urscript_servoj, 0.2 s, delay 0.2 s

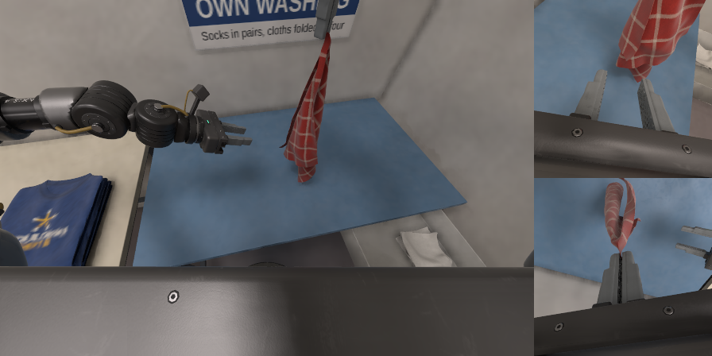R joints 147 -2 -132 72 -74 67 107, 525 -101 1288, 0 0 -100, -69 72 0, 2. L joints 93 48 -98 131 -25 -16 -83, 488 65 1061, 36 -79 -50, -91 -42 0, 37. Torso joints 732. Base. Head 0 57. Camera 120 0 1415, 54 0 -84, 0 -100 0
servoj([2.5706, -0.0314, -2.3103, 1.2587, -1.2977, 1.1655, 1.8597]) # right
rq_move(251) # right
servoj([1.6250, 0.8375, -1.7116, 2.2855, -0.4295, -0.2817, -1.4512]) # left
rq_move(169) # left
set_torso([0.732])
set_base([0.000, 0.000, 0.0000])
set_head([0.0012, 0.9988])

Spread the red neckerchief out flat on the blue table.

servoj([2.5696, -0.0298, -2.3118, 1.2585, -1.2972, 1.1653, 1.8585]) # right
rq_move(248) # right
servoj([1.6067, 0.7742, -1.7186, 2.2929, -0.4382, -0.3990, -1.4062]) # left
rq_move(180) # left
set_base([0.000, 0.000, 0.0005])
